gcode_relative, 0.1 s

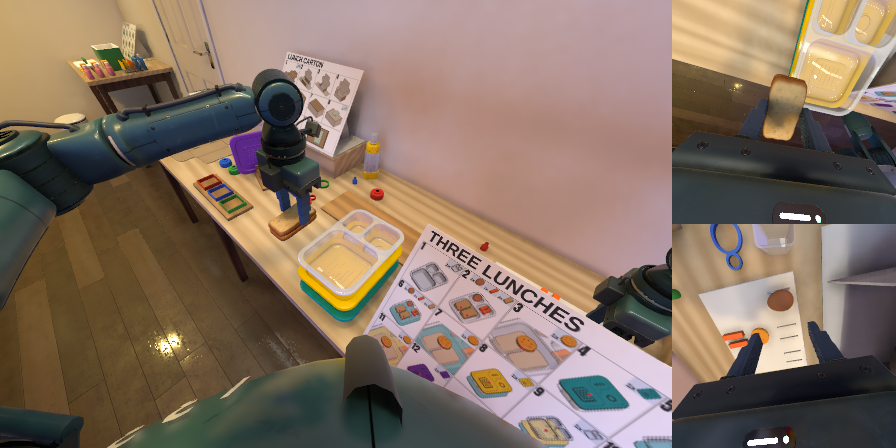R 340 -431 126, 0 0 -100, -77 64 0, 64. L 469 125 250, 0 0 -100, -59 -81 0, 45. Base. Head 6 45. Camera 111 8 578, 71 7 -70, 10 -100 0

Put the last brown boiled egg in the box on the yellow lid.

T1 G91 G1 X-2.3 Y-5.2 Z-12.1 A-0.2 B0.1 C-0.7 S64.3
T2 G91 G1 X0.0 Y0.0 Z0.0 A0.0 B0.0 C0.0 S40.6
